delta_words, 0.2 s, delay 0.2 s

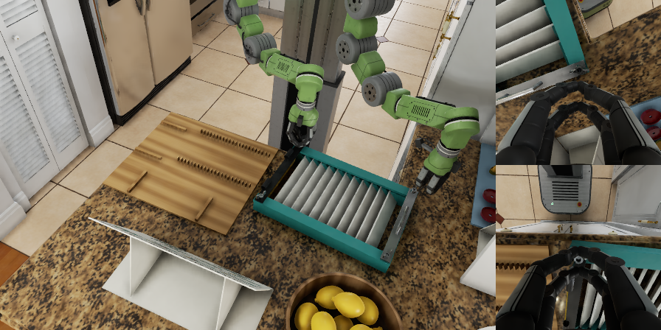R 209 970 1057, 0 100 0, 92 0 -39, 0, tips 18 -5 146, 18 4 146, -18 5 146, -18 -4 146. L 573 936 827, 0 100 0, 79 0 61, 0, tips 19 3 146, 18 -6 146, -18 -5 146, -18 5 146. Base. Camera 1053, 2 72 69, 100 -3 0

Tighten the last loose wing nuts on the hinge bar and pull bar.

R up 9 ccw 22t500531477i500456463m500456462r500543463 L right 0 open 1t500469476i500543464m500543463r500456462 B500500500
